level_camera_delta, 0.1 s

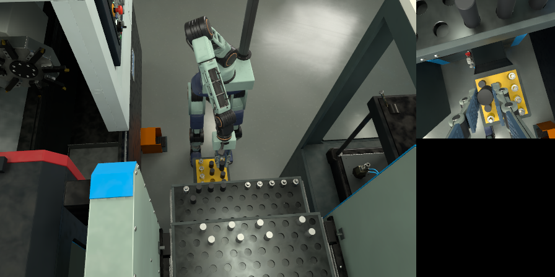R 120 1451 640, 2 97 -26, -100 0 -9, 24. Base. Camera 1723, 3 88 47, 100 -4 0

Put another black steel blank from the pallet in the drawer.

R511452496500500500490 B500500500
